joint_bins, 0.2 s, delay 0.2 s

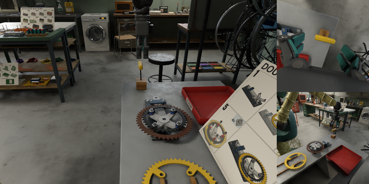R joints 149 -11 -20 92 22 -64 34, 777 -291 1063, 0 0 -100, 83 55 0, 106. Torso joints 506. Base. Camera 75 -714 1312, 74 47 -48, 53 -85 0

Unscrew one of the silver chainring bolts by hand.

132 126 109 144 136 129 185 95 128 128 128 128
